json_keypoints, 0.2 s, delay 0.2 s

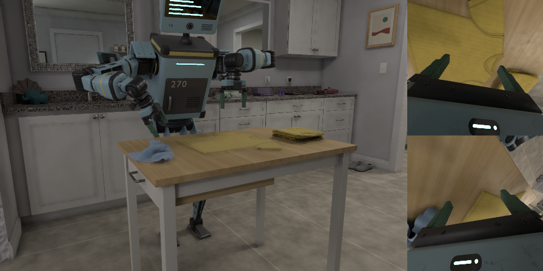R 419 -268 829, -6 50 -87, -69 60 39, 110. L 494 71 918, 0 0 -100, 0 100 0, 110. Base. Camera 1597 -646 1017, -88 44 -18, 45 89 -1
{"right": {"points": [425.9, -327.4, 933.3, 464.1, -307.1, 803.8, 373.8, -228.7, 854.7]}, "left": {"points": [493.8, 71.0, 1037.7, 493.8, 136.1, 917.7, 494.0, 6.1, 917.6]}, "base": [0.0, 0.0, 0.000]}

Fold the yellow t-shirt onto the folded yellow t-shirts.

{"right": {"points": [447.3, -266.3, 945.3, 490.4, -244.4, 817.7, 378.9, -189.3, 855.7]}, "left": {"points": [493.8, 71.3, 1037.3, 493.8, 136.2, 917.2, 494.0, 6.2, 917.3]}, "base": [-0.2, 0.2, 0.000]}
